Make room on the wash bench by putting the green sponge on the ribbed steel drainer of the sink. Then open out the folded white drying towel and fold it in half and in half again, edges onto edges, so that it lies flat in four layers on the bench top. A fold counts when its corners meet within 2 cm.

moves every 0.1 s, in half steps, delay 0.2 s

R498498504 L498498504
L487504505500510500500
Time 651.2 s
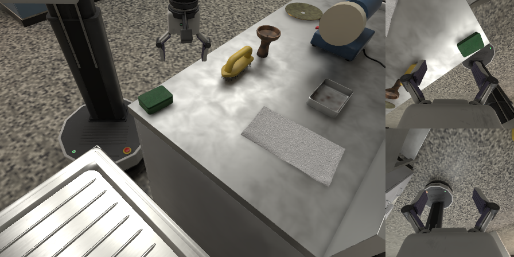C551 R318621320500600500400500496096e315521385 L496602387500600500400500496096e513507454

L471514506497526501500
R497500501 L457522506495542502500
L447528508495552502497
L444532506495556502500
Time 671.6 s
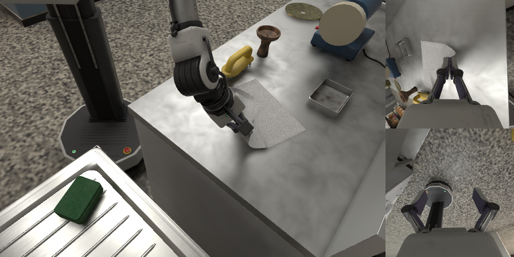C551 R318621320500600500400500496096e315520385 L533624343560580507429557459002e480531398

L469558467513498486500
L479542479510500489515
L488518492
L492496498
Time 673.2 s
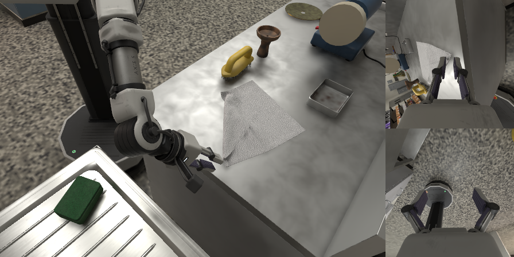C551 R318621320500600500400500496096e315520385 L515632326569570518438571466017e459559386

hold
hold
L499496506
hold
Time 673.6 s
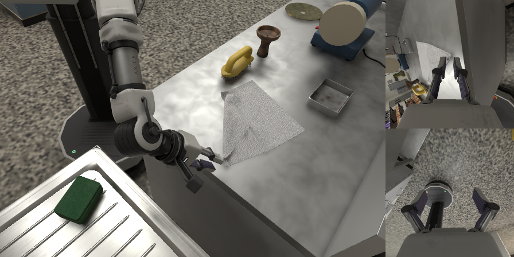C551 R318621320500600500400500496096e315520385 L515631326570570518438571466017e459559386

L498496508
hold
hold
hold
L518490527503512508500
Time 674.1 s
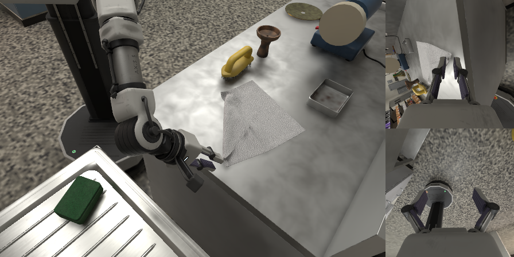C551 R318621320500600500400500496096e315520385 L515631327570570518438571466017e459558386

L537482552505524518504
L549476573506532528500
L553478582508536533506
L557490588509538536500
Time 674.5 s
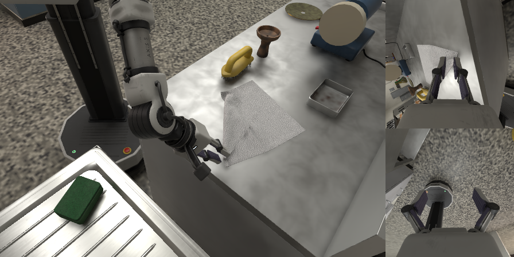C551 R318621319500600500400500496096e315520385 L520630333565575512429566476021e465546388

L557504588509538536500
L555512587509538536500
L555512587510538534505
L554512589508538533500
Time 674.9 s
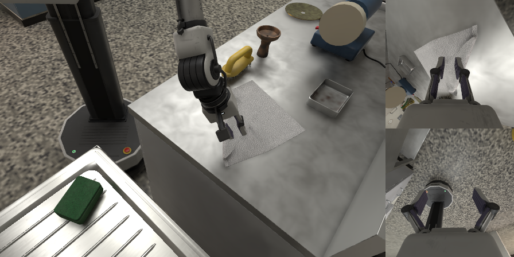C551 R318621320500600500400500496096e315520385 L532629351546589501411546503023e486527403

L554510589508538533500
L554510589508540533500
L552512585509538531504
L543520572508534529500
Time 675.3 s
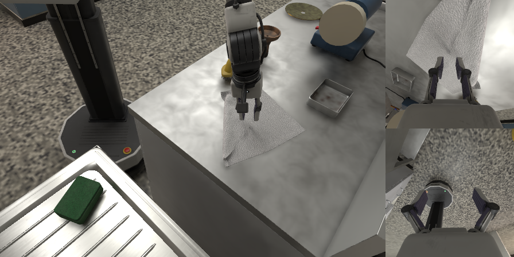C551 R318621320500600500400500496096e315521385 L544632369522597497408522531028e508527425

L532526553506528523500
L516518530505518513500
L503504513
hold
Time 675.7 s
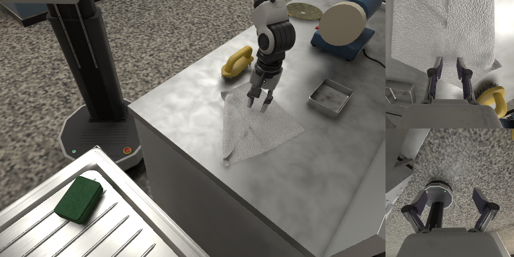C551 R318621320500600500400500496096e315521385 L554638382501600498415502553032e518536437

hold
hold
hold
hold
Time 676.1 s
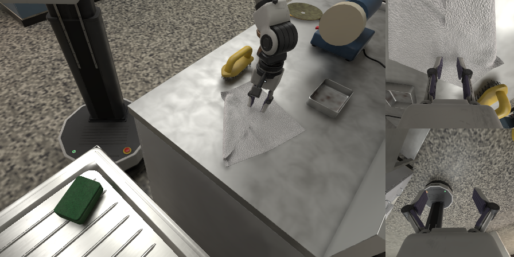C551 R318621320500600500400500496096e315521385 L553637383501600499415502553032e518536437

L497498501
hold
hold
hold
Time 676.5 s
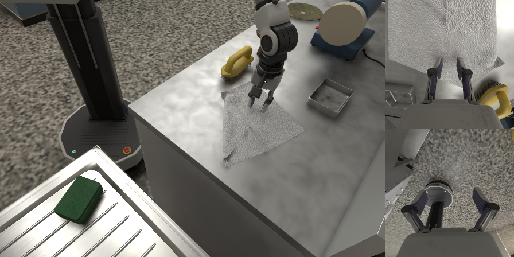C551 R318621320500600500400500496096e315521385 L554638382501600499415502553032e518536437

L497508505
L497518505
L498518504
L496510503500500500494
L493502505
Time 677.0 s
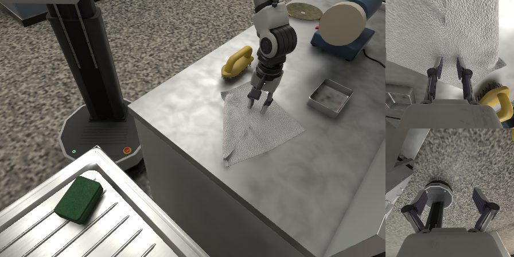C551 R318621320500600500400500496096e315521385 L554640383501600499415502553032e518537436

L492500507500500500487
L492500507
L492500507500500500494
L491500509
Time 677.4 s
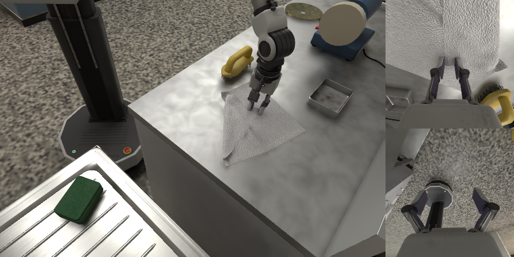C551 R318621320500600500400500496096e315521385 L553641383501600499416502553019e518537435

L491500509500500500494
L488500510500500500494
L486500511500500500495
hold
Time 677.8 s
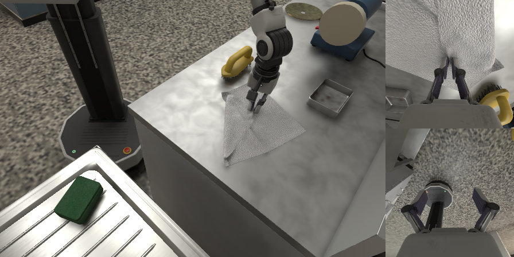C551 R318621320500600500400500496096e315521385 L552641384501600499416501553004e518537436

L495498506
L496498505
L495496506
L489482508
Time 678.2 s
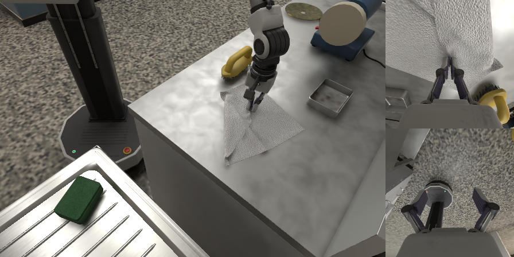C551 R318621320500600500400500496096e315521385 L550641385501600499416501554003e519536438

L486468511
L488472510
hold
hold
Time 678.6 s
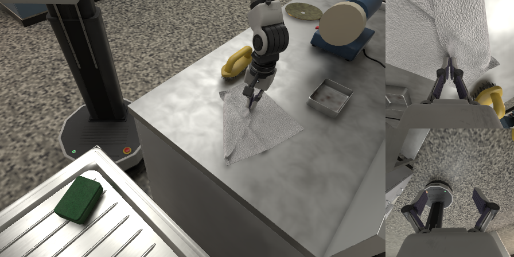C551 R318621320500600500400500496096e315521385 L549638385501600500416501554002e520535442

hold
L479474503501488489500
L458452504501476480500
L441436502499468475500
